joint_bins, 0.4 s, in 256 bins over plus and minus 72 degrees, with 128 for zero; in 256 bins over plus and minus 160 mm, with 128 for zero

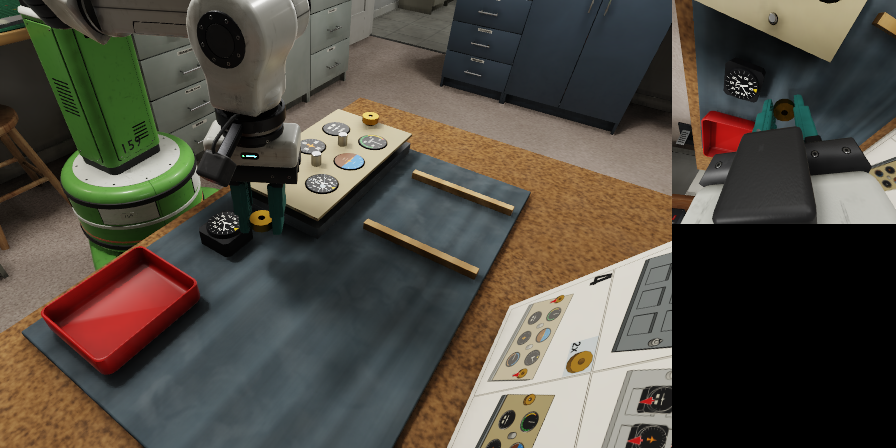R joints 79 63 -85 90 63 -95 -109, 771 -366 77, 0 0 -100, 88 47 0, 29. Torso joints 476. Camera 1037 -670 421, -35 66 -66, 87 50 4

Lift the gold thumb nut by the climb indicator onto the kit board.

119 129 135 104 127 134 140 0 128
